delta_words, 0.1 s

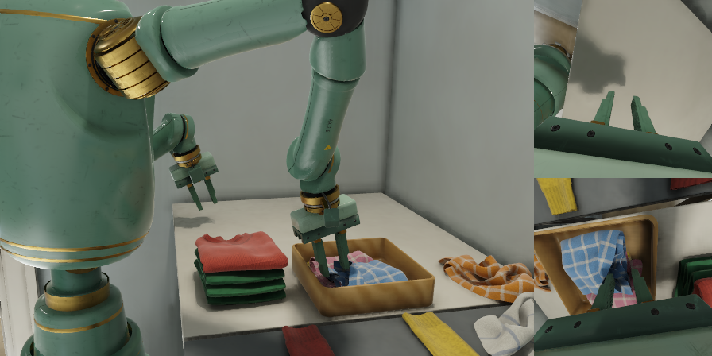R 125 366 827, 22 97 9, -92 24 -30, 30. L -156 360 1212, 29 94 20, 89 -34 29, 30. Base. Camera 1222, 0 24 97, 100 -1 0

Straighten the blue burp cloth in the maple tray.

R down 2 near 1 L right 0 B500500500
